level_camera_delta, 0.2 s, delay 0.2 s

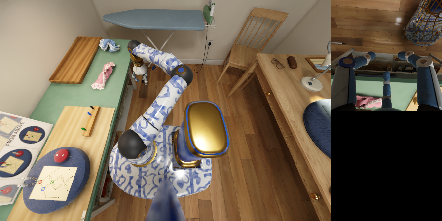R -166 638 574, 0 100 0, -47 0 -88, 59, tips 0 -38 147, 32 19 147, -33 19 147. Base. Head -92 63. Camera 1524, 0 89 45, 100 0 0

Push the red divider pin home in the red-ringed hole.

R510547505501531500501t500500500i500500500m500500500 B500500500
